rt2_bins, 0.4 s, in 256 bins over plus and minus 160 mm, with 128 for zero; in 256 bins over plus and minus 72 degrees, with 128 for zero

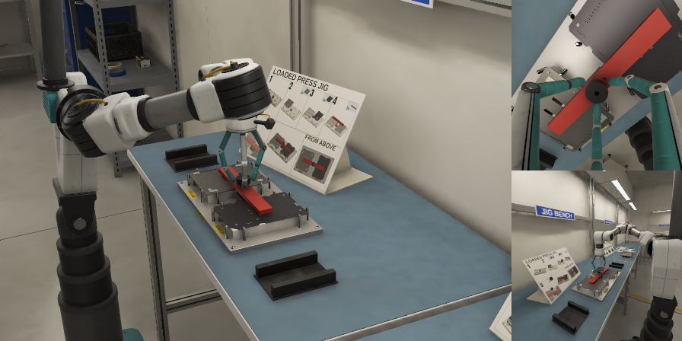R 437 -122 935, -1 0 -100, -98 -21 1, 46, tips 0 -29 200, 25 15 199, -25 15 199. Base. Camera -158 -1678 1693, 34 85 -40, 92 -39 -3

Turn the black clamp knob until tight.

0 128 128 128 128 128 201 203 128 133 128 125 126 128 130 127 128 128 128 128
